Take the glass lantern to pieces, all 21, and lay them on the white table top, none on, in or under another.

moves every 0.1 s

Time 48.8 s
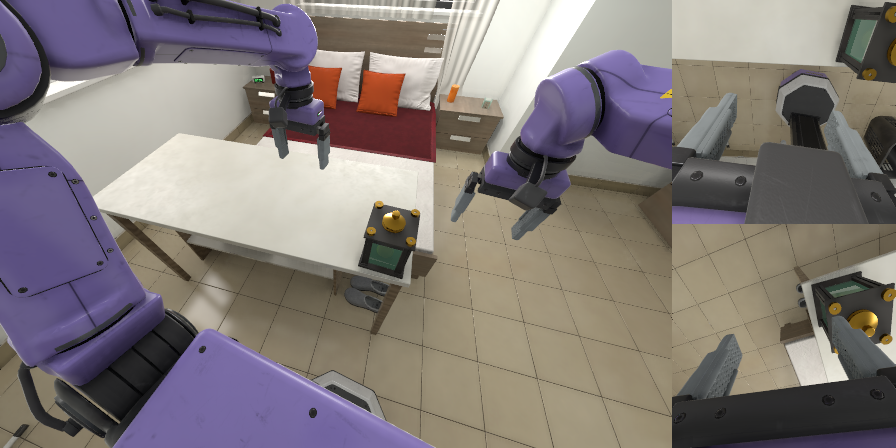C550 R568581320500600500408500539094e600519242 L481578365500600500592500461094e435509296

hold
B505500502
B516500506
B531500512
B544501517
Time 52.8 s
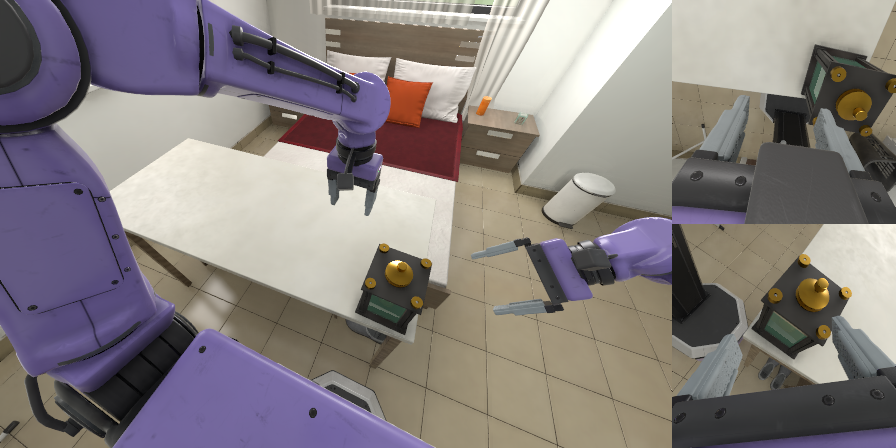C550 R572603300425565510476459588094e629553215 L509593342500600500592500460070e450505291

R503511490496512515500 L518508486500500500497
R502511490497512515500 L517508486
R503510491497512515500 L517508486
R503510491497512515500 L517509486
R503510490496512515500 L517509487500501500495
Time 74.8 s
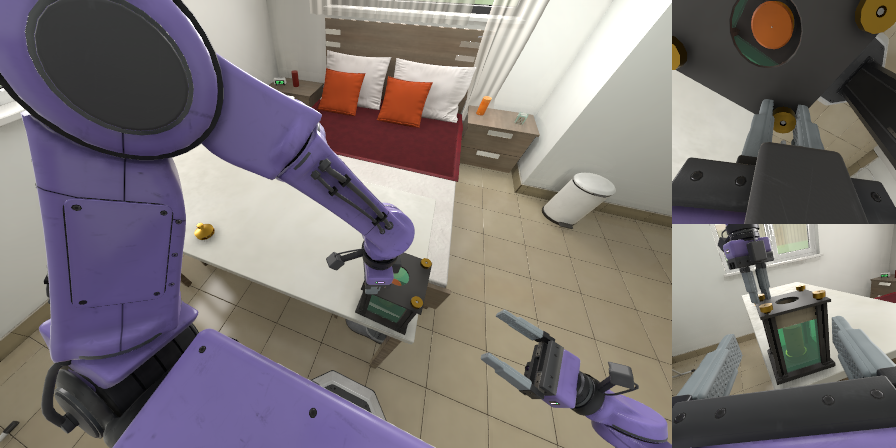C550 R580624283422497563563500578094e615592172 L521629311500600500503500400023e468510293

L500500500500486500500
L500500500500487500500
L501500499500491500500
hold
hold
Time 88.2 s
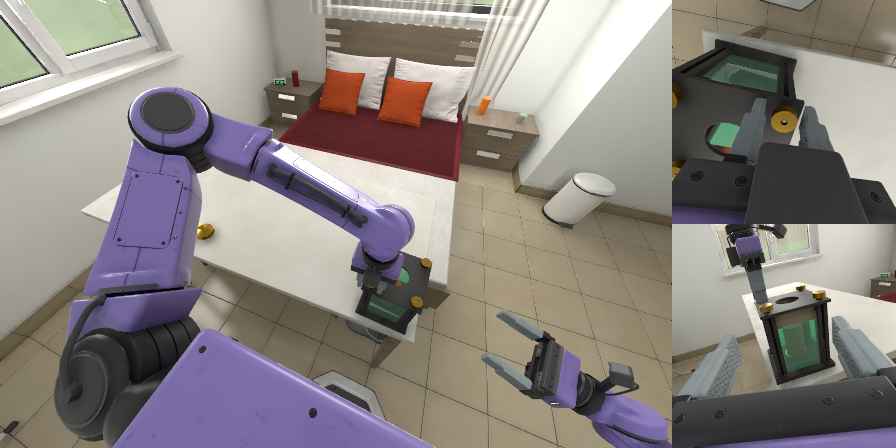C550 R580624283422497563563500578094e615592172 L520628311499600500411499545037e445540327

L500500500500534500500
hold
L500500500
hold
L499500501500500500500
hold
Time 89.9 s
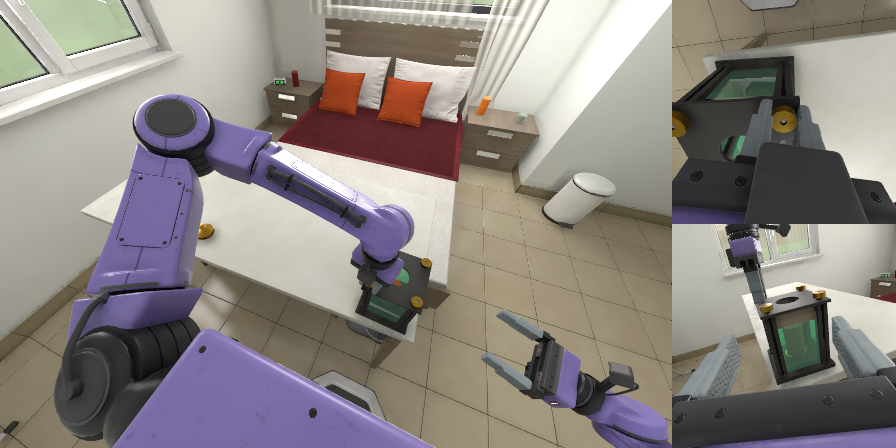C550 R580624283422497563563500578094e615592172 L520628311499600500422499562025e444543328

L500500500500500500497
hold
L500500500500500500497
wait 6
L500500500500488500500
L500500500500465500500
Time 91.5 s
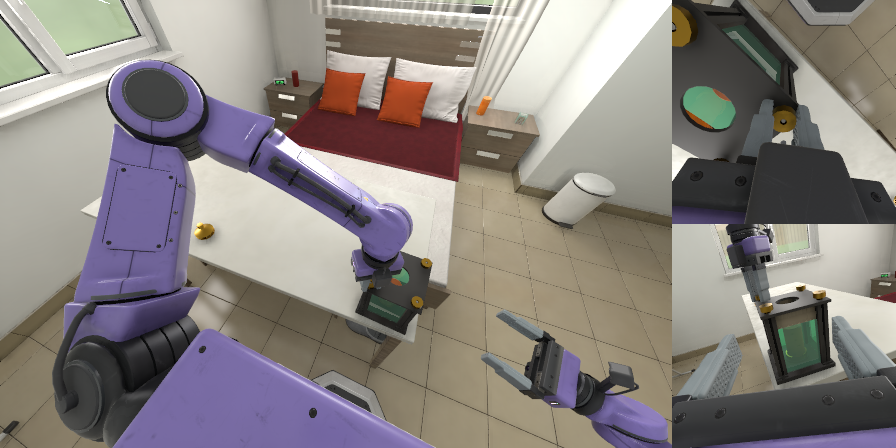C550 R580624283422497563563500578094e615592172 L520628311500600500405500470023e449530321

L500500499500433500500
L500500499500433500500
L500500499500433501500
L500499499500433501500
L500499499500434501500
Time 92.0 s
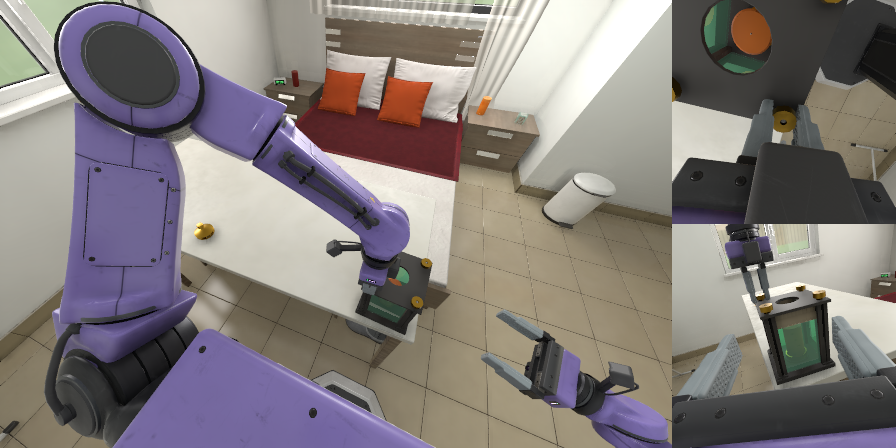C550 R580624283422497563563500578094e615592172 L520628311500600499479499402023e457518309

L500499499500434500500
L500499499500434500500
L500499499500433500500
L500499500500446500500
L500499500501468500500
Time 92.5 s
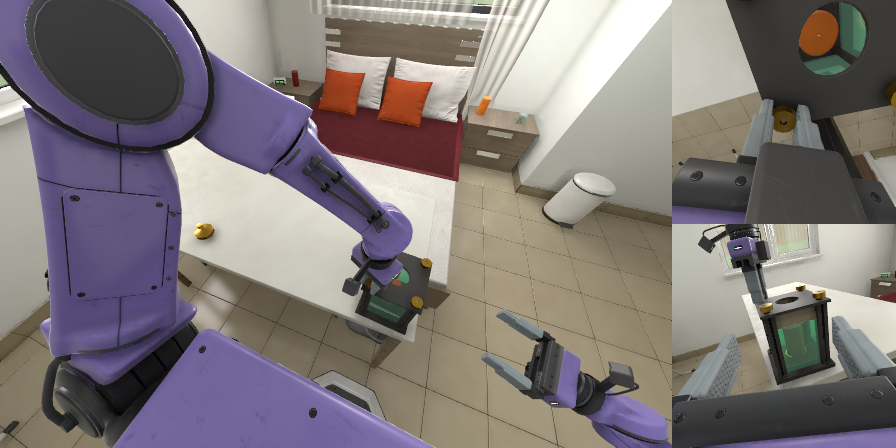C550 R580624283422496563563500578094e615592172 L520628311501600499571499430023e466511294

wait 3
L500499499500500500500
L500498499
hold
hold
L500500499500500500514
hold
hold
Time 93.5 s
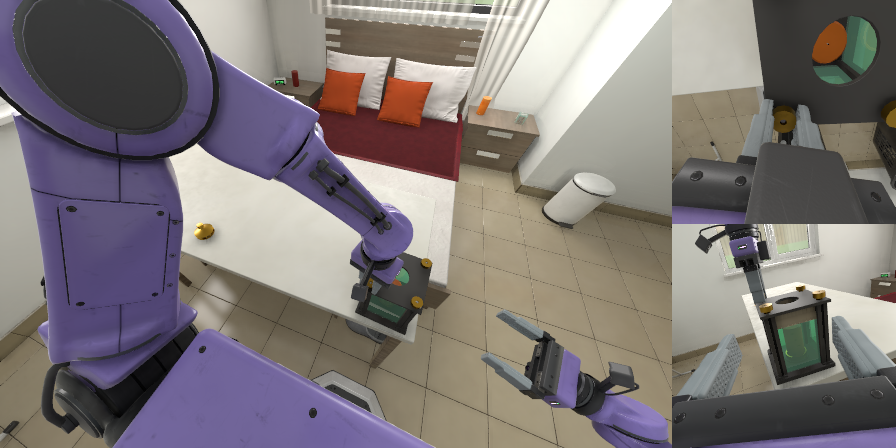C550 R580624283422497563563500578094e615592172 L520628311501600500579499438023e468510292

hold
hold
hold
hold
hold
L499500501500503500500
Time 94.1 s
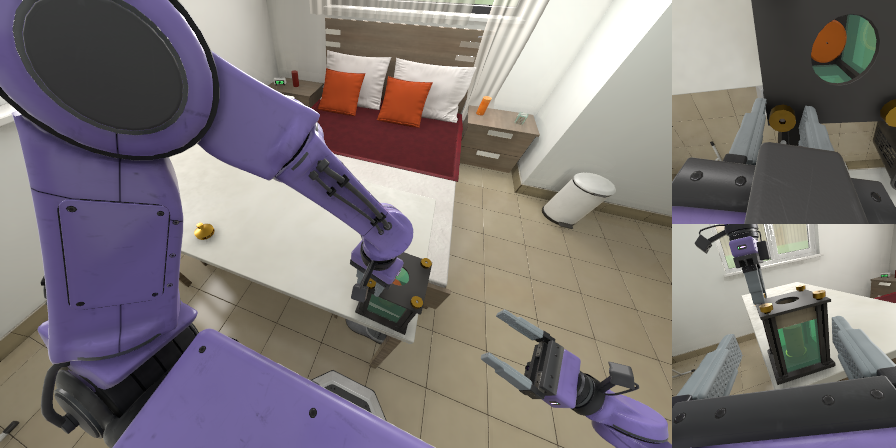C550 R580624283422496563563500578094e615592172 L520628311501600500579499438037e468510292

L499500501500522500500
L500499500500546500500
L500500500500564500500
L500500501500570500500
L500500501500571500500
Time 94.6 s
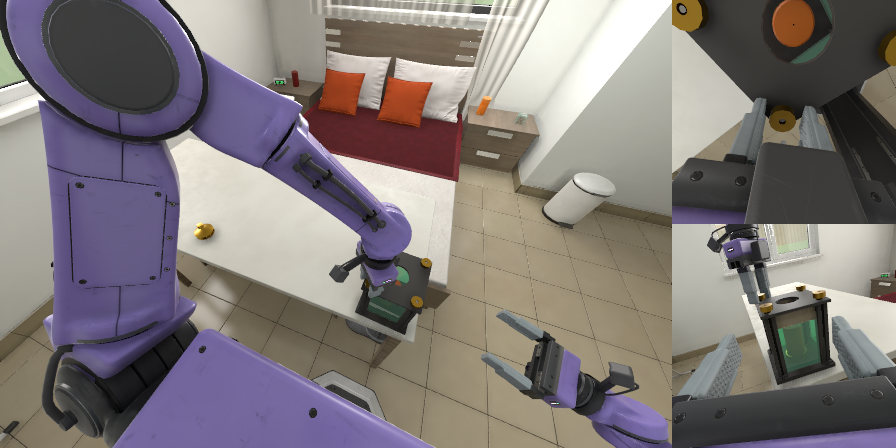C550 R580624283422497563563500578094e615592172 L520628311501600499522499402037e461513302

L501500500500571500500
L500500500500571500500
L500500500500571500500
L499500500501571500500
L500500500500571500500
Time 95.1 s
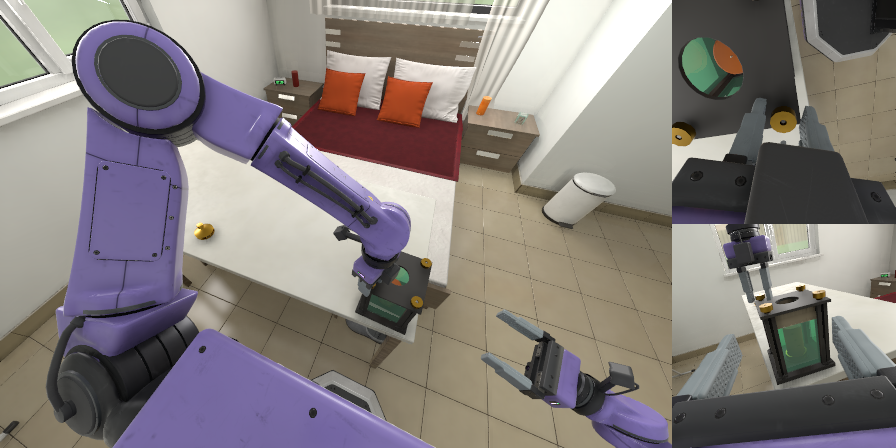C550 R580624283422497563563500578094e615592172 L520628311500600499422499438037e453523315

L500500500500571500500
L500500500500571500500
L499500500500572500500
L499500500500569500500
L500500501500549499500
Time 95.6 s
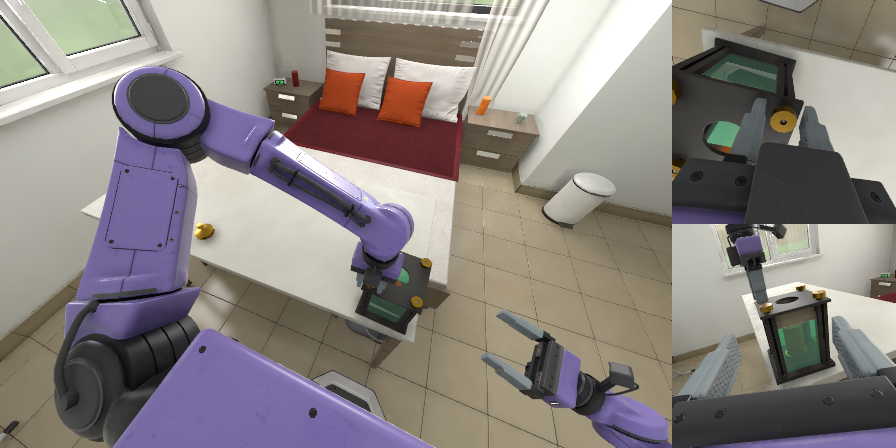C550 R580624283422497563563500578094e615592172 L520628311499600500410499543037e447535324

L500500500500525499500
hold
hold
hold
hold
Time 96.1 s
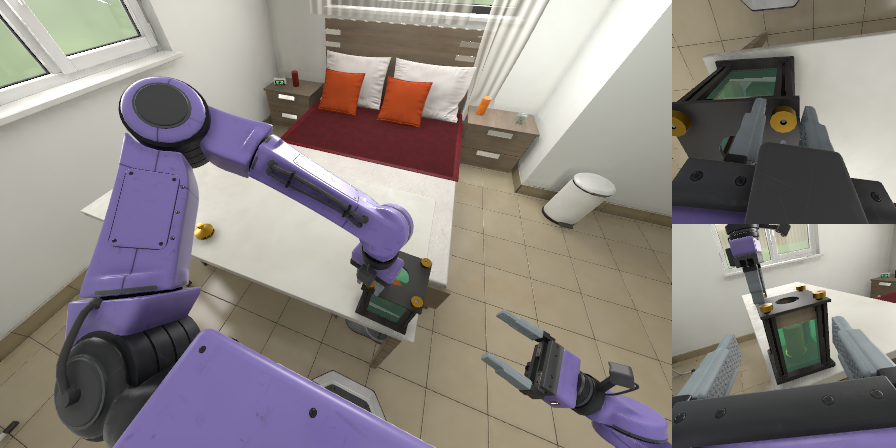C550 R580624283422496563563500578094e615592172 L520628311500600500422500562037e446537326

L500500500500499500497
hold
L500500500500500500497
hold
L500500500500500500497
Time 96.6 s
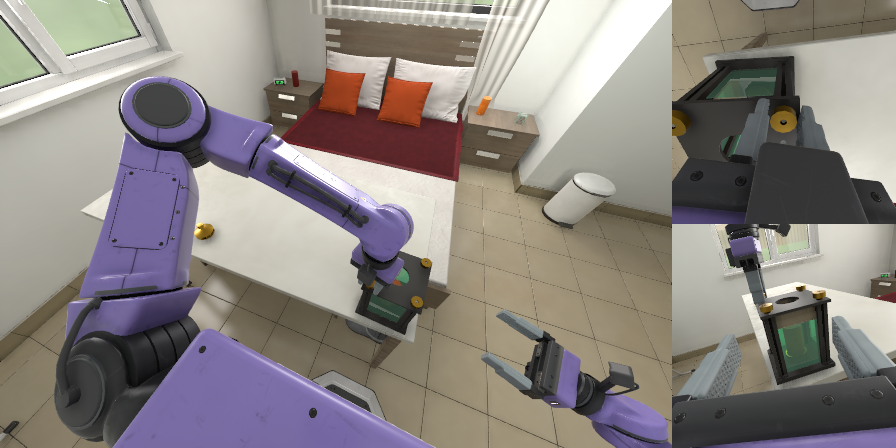C550 R580624283422496563563500578094e615592172 L520628311500600500421500562028e446537326

hold
L500500500500500500497
hold
L500499500500500500497
hold
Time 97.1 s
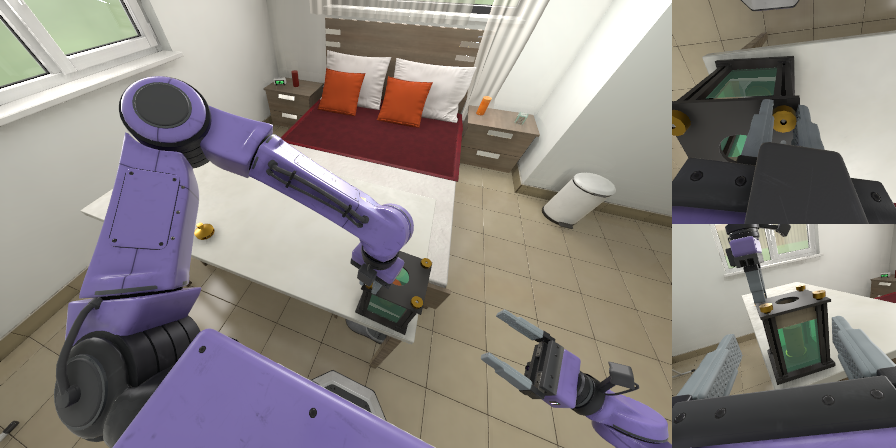C550 R580624283422497563563500578094e615592172 L520628311500600500421500562024e446537325

L500499500500500500497
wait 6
L500499500500489500500
L500499500500468500500
L500499500500447500500
L500499500500437500500
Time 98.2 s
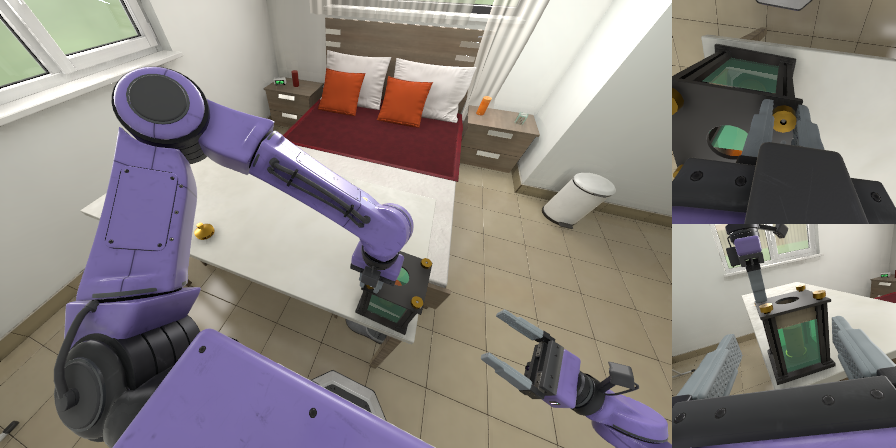C550 R580624283422497563563500578094e615592172 L520628311500600500406500533023e448533323

L500499499500434500500
L500499499500433500500
L500499499500433500500
L500499499500433500500
L500499499500434501500
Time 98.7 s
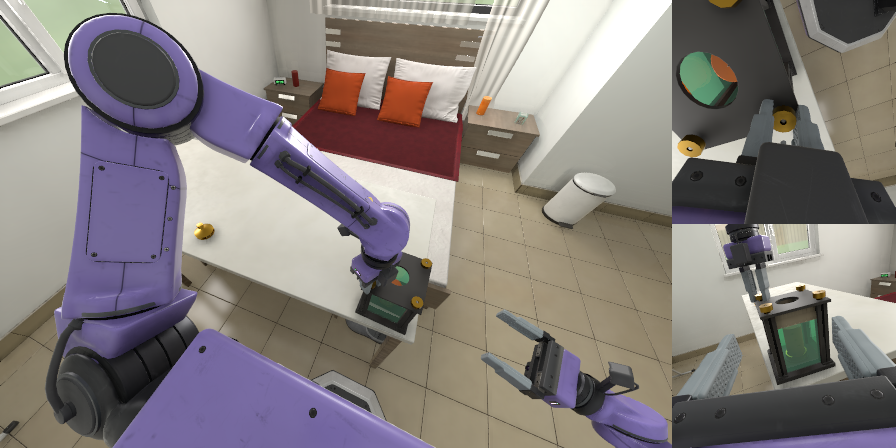C550 R580624283422497563563500578094e615592172 L520628311500600499418500443023e455520311

L500499499500433501500
L500499499500433500500
L500499499500433500500
L500499499500434500500
L500499499500434500500
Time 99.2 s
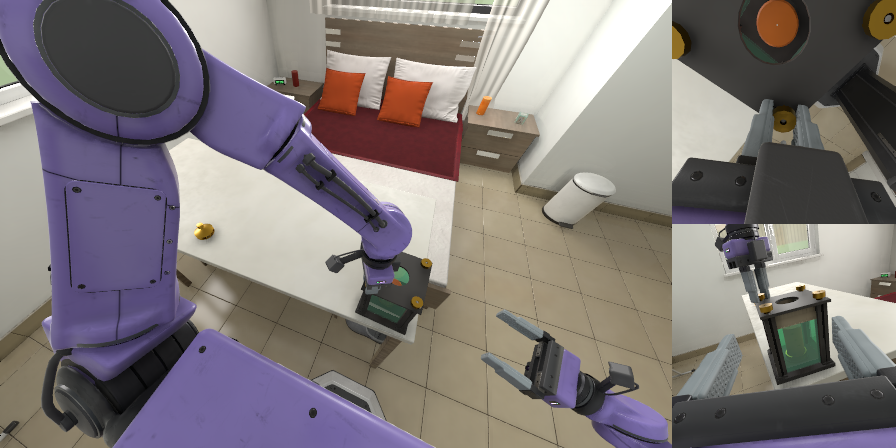C550 R580624283422497563563500578094e615592172 L520628311501600499519499402023e465511297

L500499499500434500500
L500499500500444500500
L500499500500466500500
hold
hold
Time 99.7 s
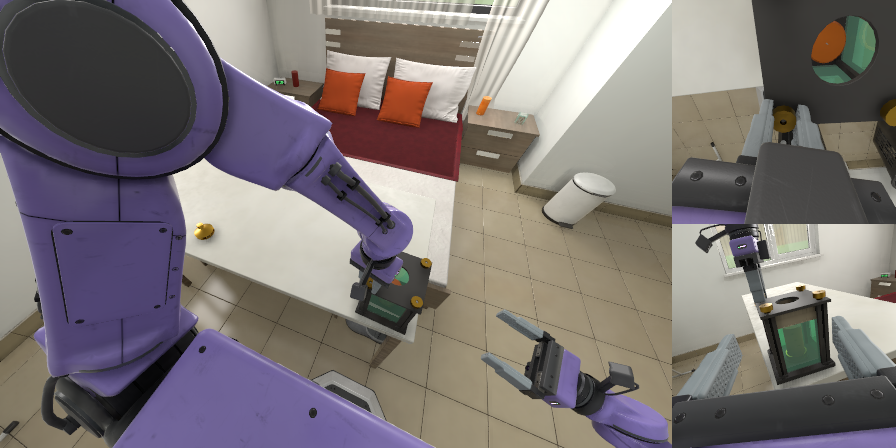C550 R580624283422496563563500578094e615592172 L520628311501600500578499438023e471509287

hold
hold
L500498500500500500500
hold
hold
L500500500500500500514
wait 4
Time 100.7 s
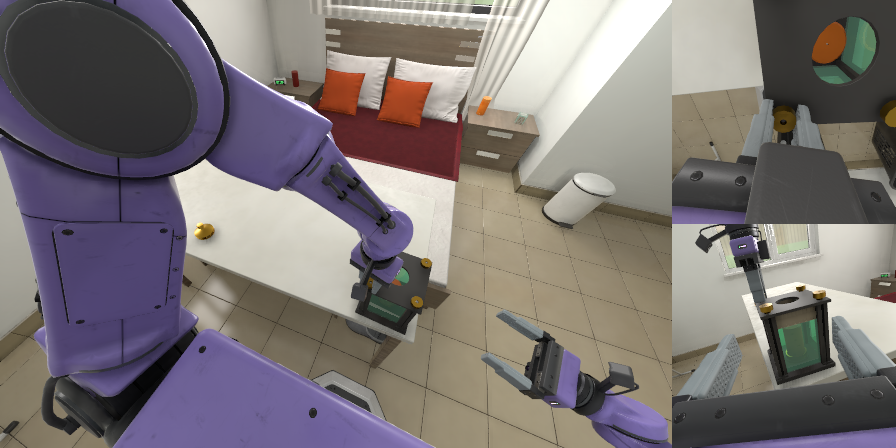C550 R580624283422497563563500578094e615592172 L520628311501600500579499439023e471509287

hold
hold
hold
L499500499500513500500
L499500499500537500500
L500500500500558500500
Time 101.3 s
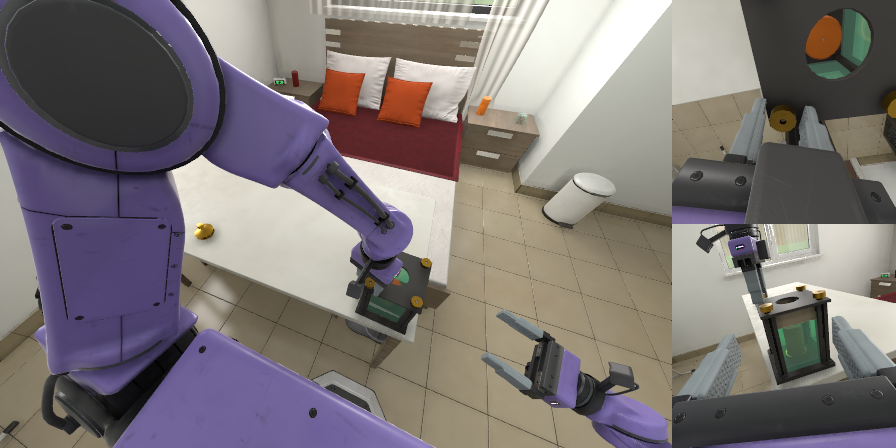C550 R580624283422496563563500578094e615592173 L520628311501600500567499426037e469509289

L500500501500569500500
L500500501500571500500
L499500500500571500500
L500500500500571500500
L500500500500571500500
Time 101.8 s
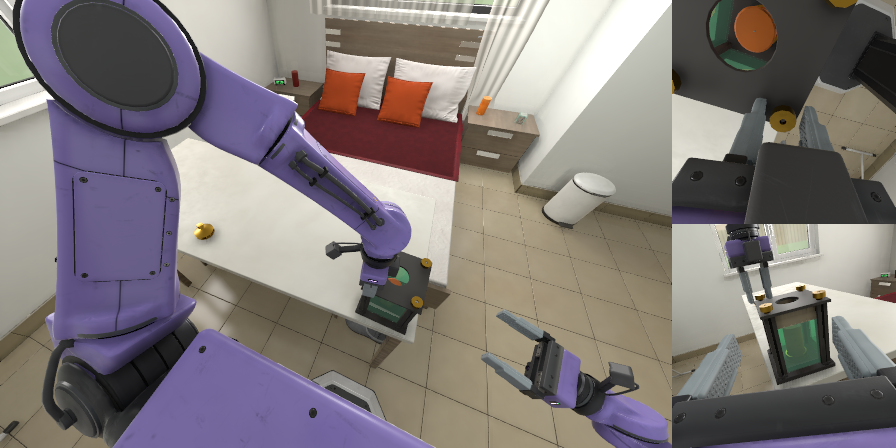C550 R580624283422497563563500578094e615592172 L520628311500600498465499406037e460515304

L500500500501571500500
L499500500501571500500
L499500500500571500500
L500500500500571500500
L500500500500571500500
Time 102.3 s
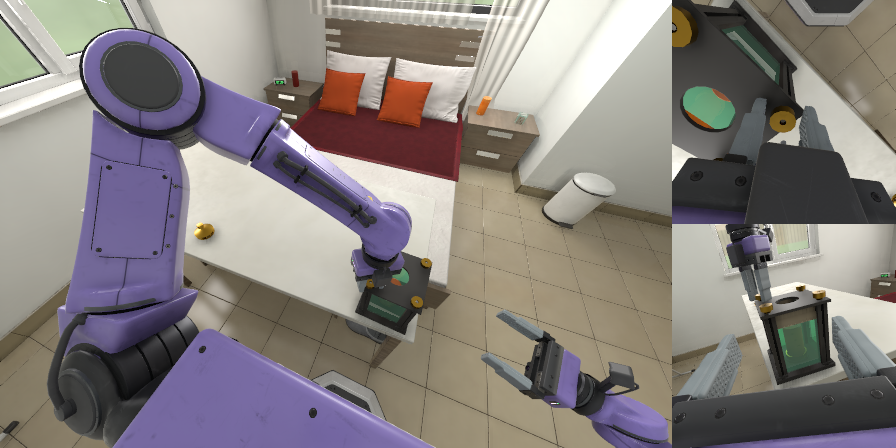C550 R580624283422497563563500578094e615592172 L520628311499600499400499491037e452525317

L500500500500571500500
L499500500500558500500
L500500500500534500500
L500500500
hold
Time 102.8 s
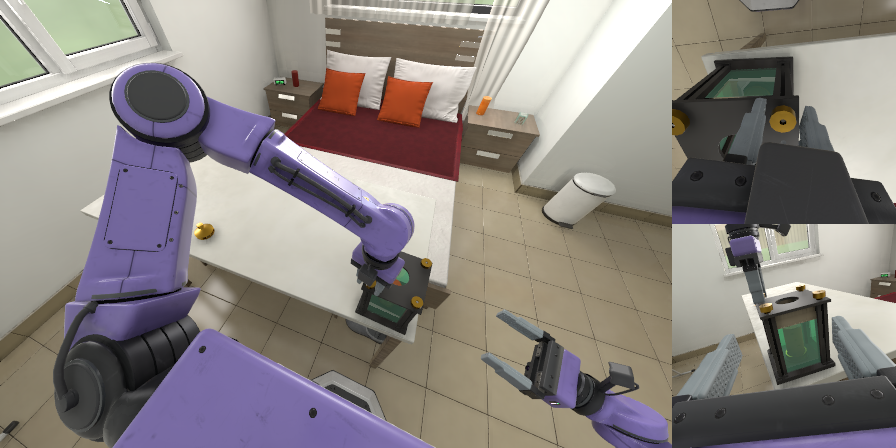C550 R580624283422497563563500578094e615592172 L520628311499600500421499561037e448533323

hold
hold
L500500500500500500497
hold
L500500500500500500497
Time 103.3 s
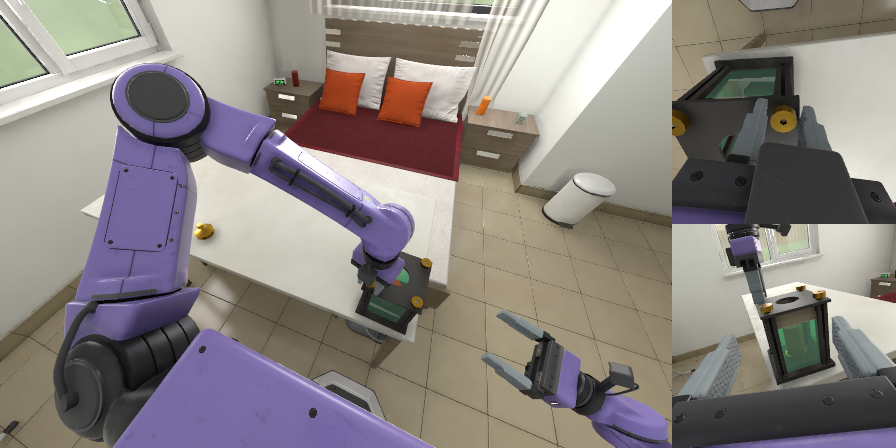C550 R580624283422497563563500578094e615592172 L520628311499600500421499561031e448533323

hold
L499500500500500500497
hold
L500500500500500500497
hold
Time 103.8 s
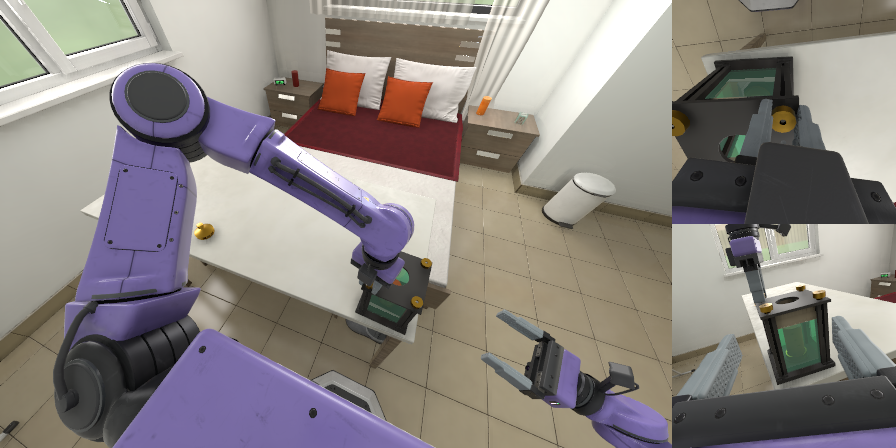C550 R580624283422497563563500578094e615592172 L520628311499600500421499561025e448533323

L500500500500500500497
hold
L500500500500500500497
hold
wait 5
L500500500500488500500
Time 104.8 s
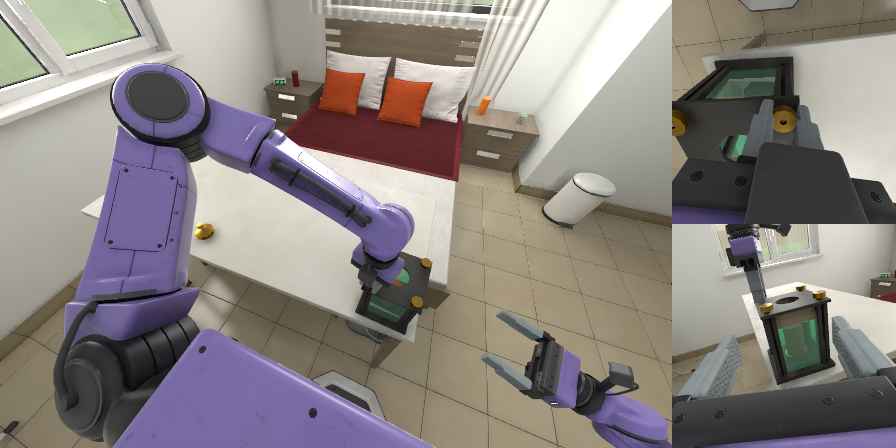C550 R580624283422497563563500578094e615592172 L520628311499600500421499561023e448533323

L500500500500466500500
L500500500500447500500
L500500500500438500500
L500500500500435500500
L500500499500435500500
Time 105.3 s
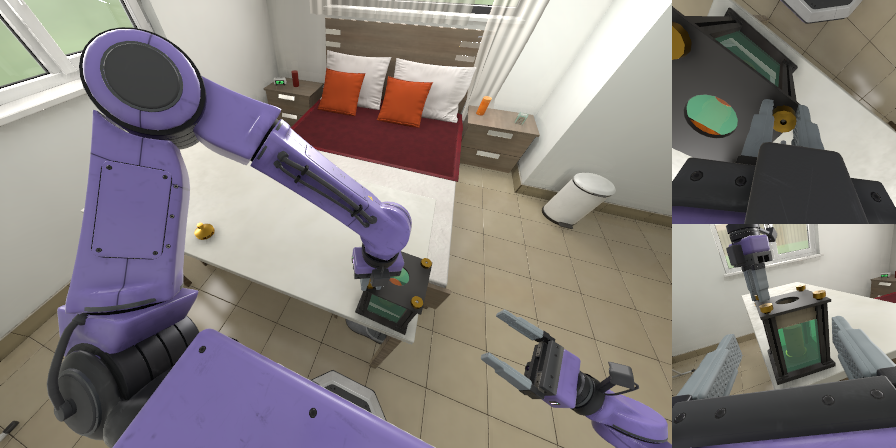C550 R580624283422496563563500578094e615592172 L520628311499600499402499481023e453524316

L500500499500435500500
L500499500500435501500
L500499500500435501500
L500499500500435501500
L500499500501435500500
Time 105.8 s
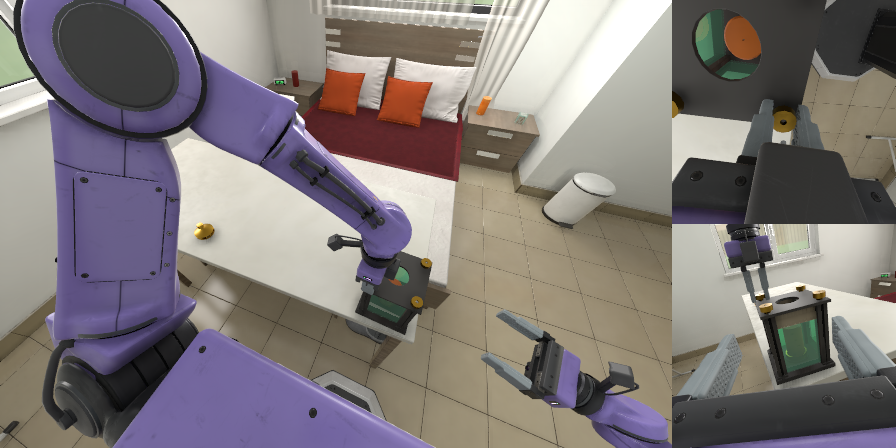C550 R580624283422497563563500578094e615592172 L520628311501600498465499406023e461514303

L500499500501435500500
L500499500500447500500
L500499500500469500500
hold
hold
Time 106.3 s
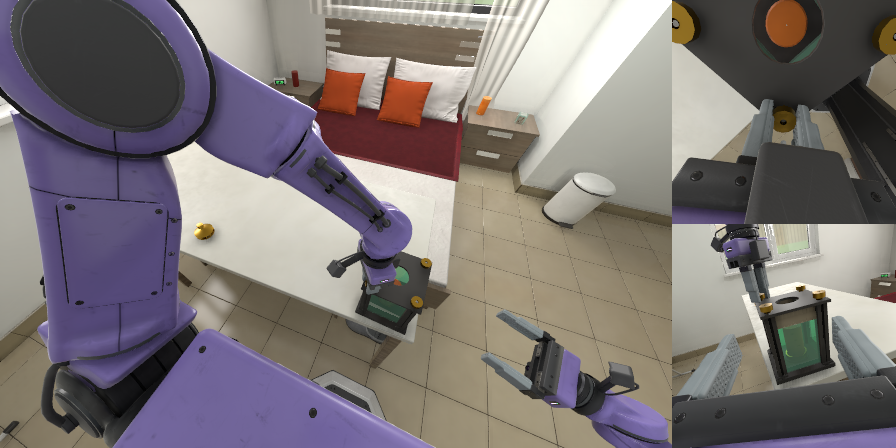C550 R580624283422497563563500578094e615592172 L520628311501600499522499403023e467510293

hold
L500499500500500500500
L500498500
hold
hold
hold
hold
L500499500
hold
hold
L500499500500500500514
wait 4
L500500500500500500497
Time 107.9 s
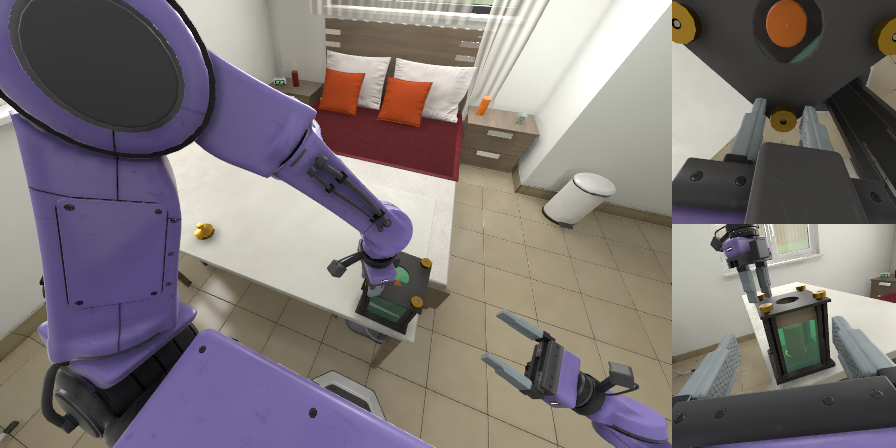C550 R580624283422497563563500578094e615592172 L520628311501600499522499403037e467510293

hold
L500500500500500500497
L500500500500500500497
L500500500500500500497
L500500500500500500497
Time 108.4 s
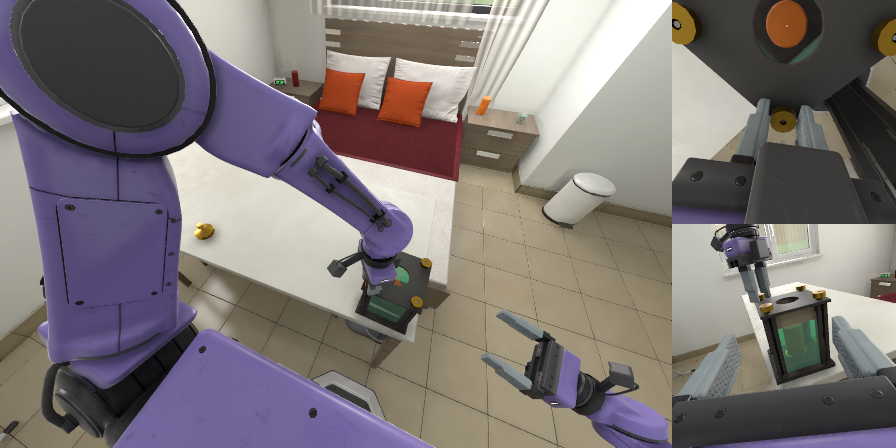C550 R580624283422497563563500578094e615592172 L520628311501600499523499403028e467510293

L500500500500500500497
L499500500500500500497
L499500500500500500497
L500500500500500500497
L500499500500500500497
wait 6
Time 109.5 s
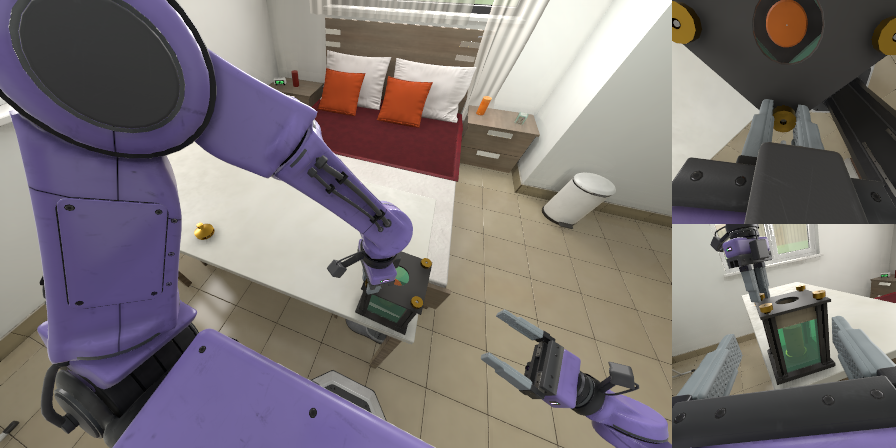C550 R580624283422497563563500578094e615592172 L520628311501600499522499403023e467510292

L500499500500496500500
L500499500500489500500
L500499500500482500500
L500499500500478500500
L500499500500477500500
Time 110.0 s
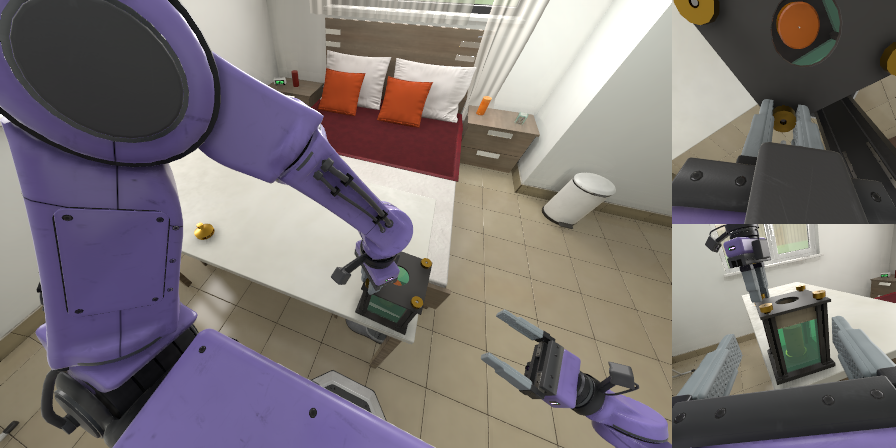C550 R580624283422497563563500578094e615592172 L520628311501600499543499410023e469509290

L500499500499477500500
L500499500499477500500
L500499500499477500500
L500499500500477500500
L500499500500477500500
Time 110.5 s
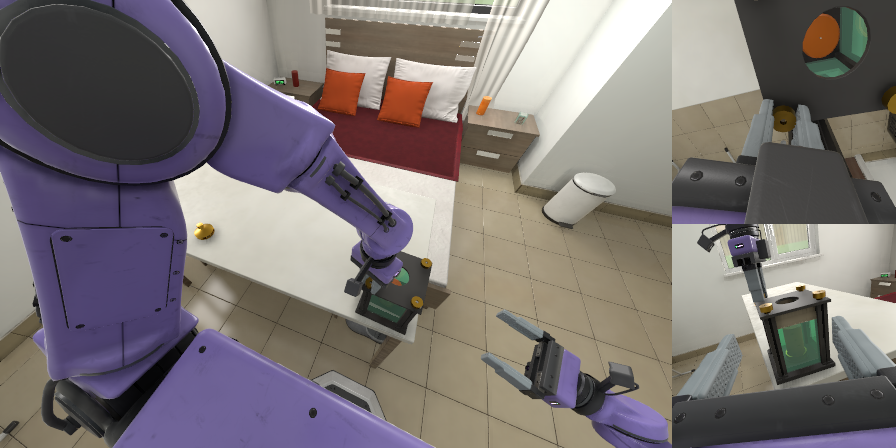C550 R580624283422497563563500578094e615592172 L520628311502600499573498431023e472509285

L500499500500477500500
L500499499500477500500
L500499499500481500500
L500500499499488500500
hold
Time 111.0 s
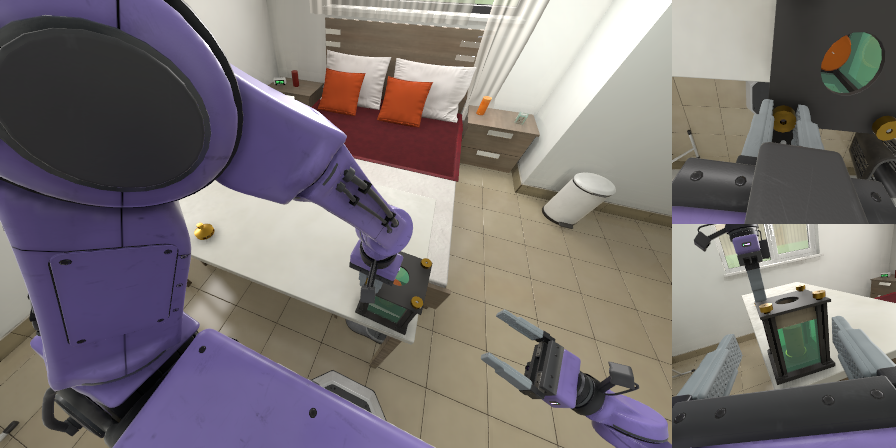C550 R580624283422497563563500578094e615592172 L520628311502600499589498454023e474508281

hold
hold
L500500500500500500514
hold
hold
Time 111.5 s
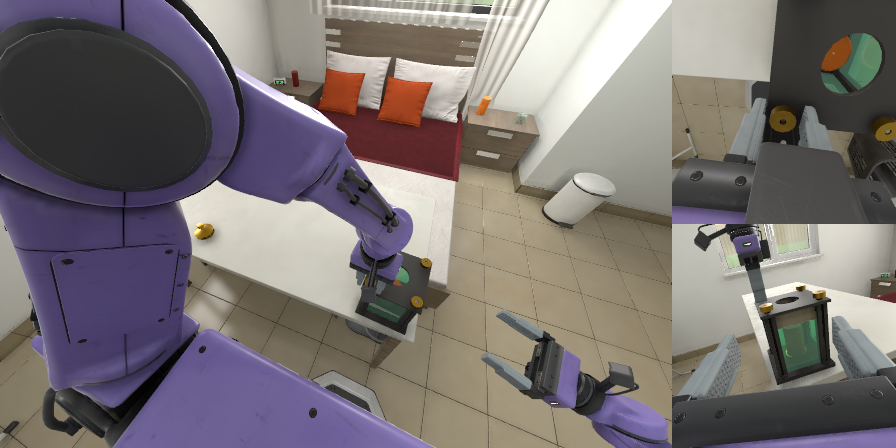C550 R580624283422497563563500578094e615592172 L520628311502600499589498455037e474508281

hold
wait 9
Le495500507
Le487501520
Le479503532
Le475506538
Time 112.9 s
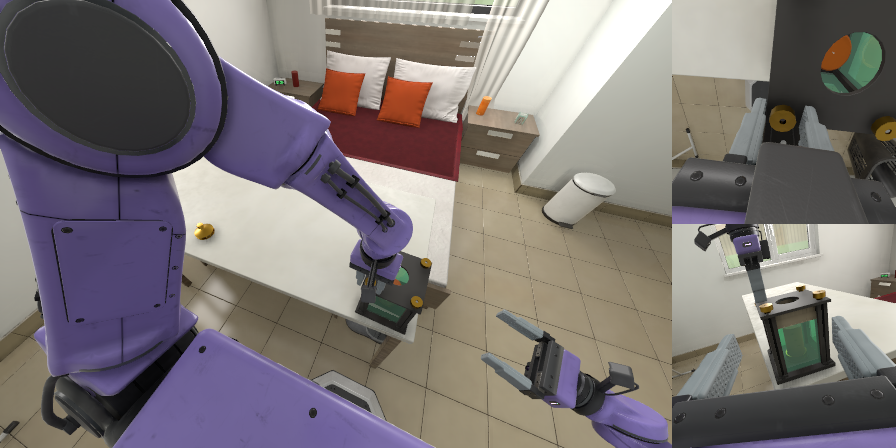C550 R580624283422496563563500578094e615592172 L520628311502600499589498455037e471509287

Le473510540
L500500500e472514541
Le472519542
Le472523542
Le473527541
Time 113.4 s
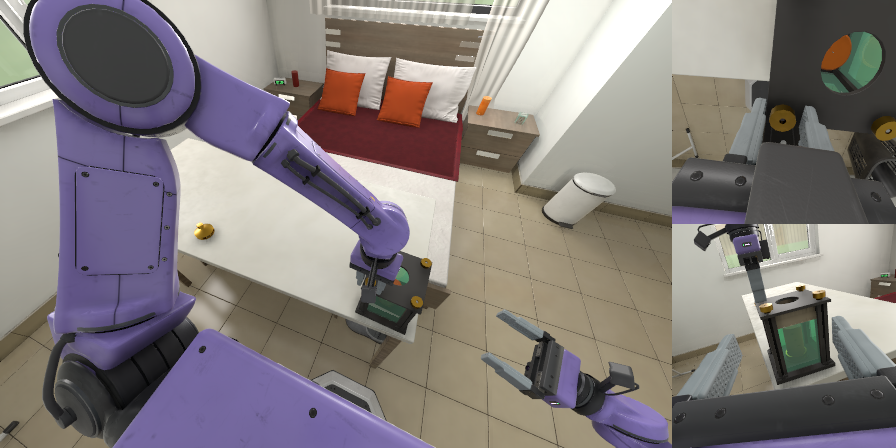C550 R580624283422497563563500578094e615592172 L520628311502600499589498455037e458516306

Le474531539
Le477532534
hold
hold
L500500500
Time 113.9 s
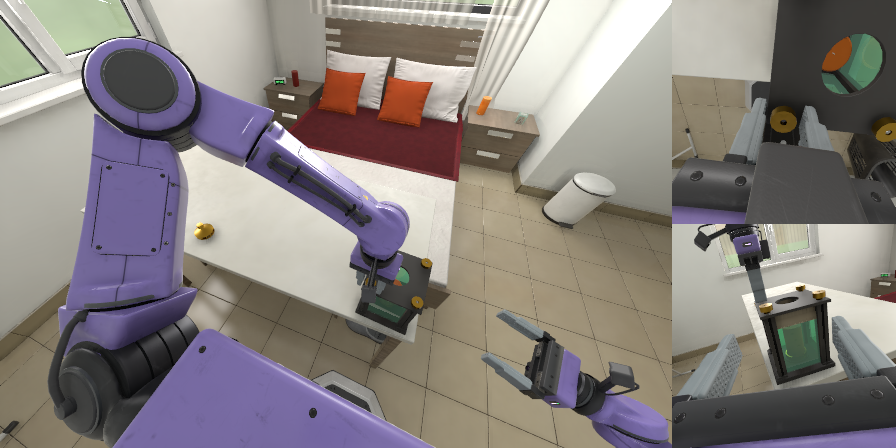C550 R580624283422497563563500578094e615592172 L520628311502600499589498455037e450526318

hold
hold
L500500500500504500500
L500500500500525500500
L499500500501548500500
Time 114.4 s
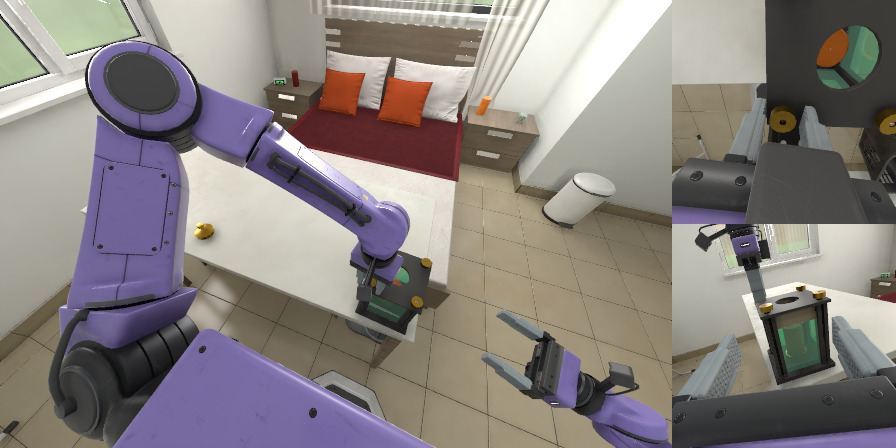C550 R580624283422496563563500578094e615592172 L520628311501600499580498440037e449527319

L499500500501565499500
L499500500501570499500
L500500500501571499500
L500500500501571500500
L500500500501572500500
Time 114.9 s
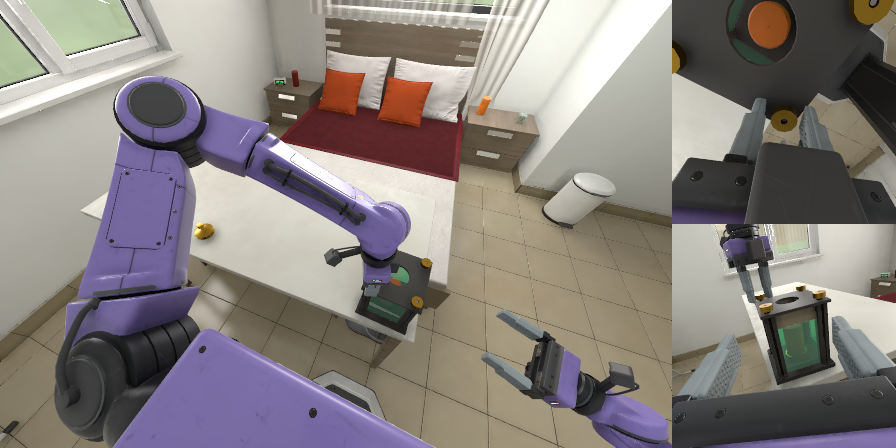C550 R580624283422497563563500578094e615592172 L520628311501600499484499401037e445537325

L500500499501572499500
L500500499501572499500
L499500500501571499500
L499500500502571499500
L500500500502571499500
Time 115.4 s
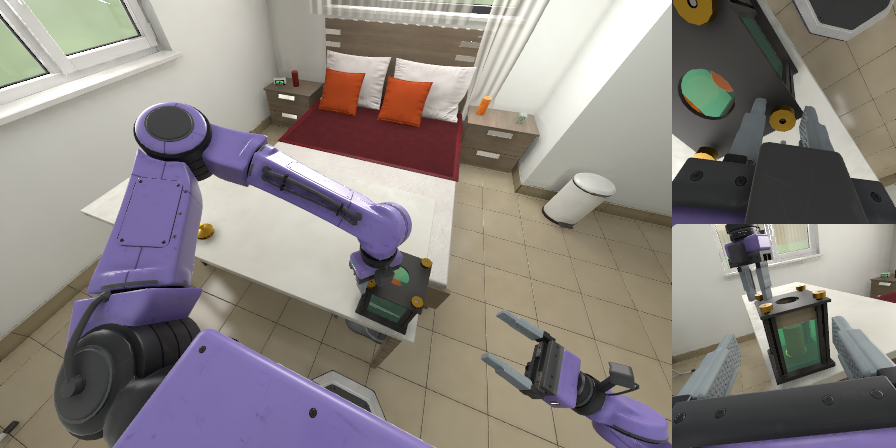C550 R580624283422497563563500578094e615592172 L520628311501600499404501472037e442546330

L500500500501572499500
L500500500501567500500
L500500500501546500500
L501500500501523500500
hold
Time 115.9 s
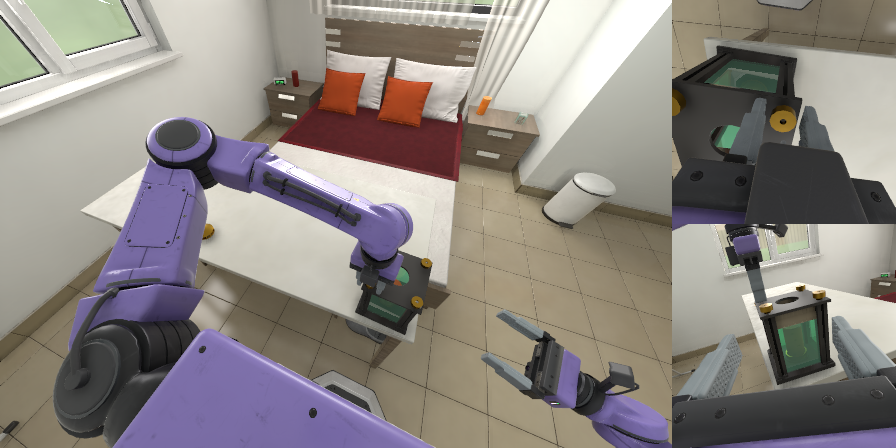C550 R580624283422497563563500578094e615592172 L520628311501600500411501545037e441552332

hold
hold
hold
L499500500500500500497
hold
L500500500500500500497
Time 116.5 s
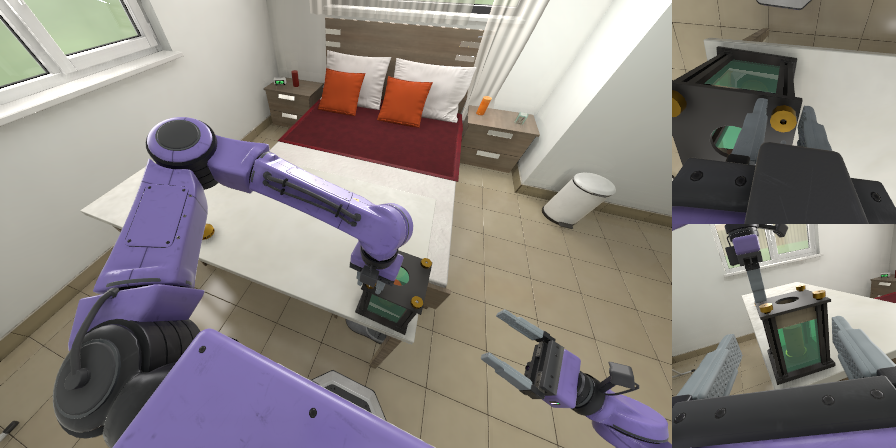C550 R580624283422497563563500578094e615592172 L520628311501600500411501545033e441552332

L500500500500500500497
L500500500500500500497
L500500500500500500497
L500500500500500500497
L500500500500500500497
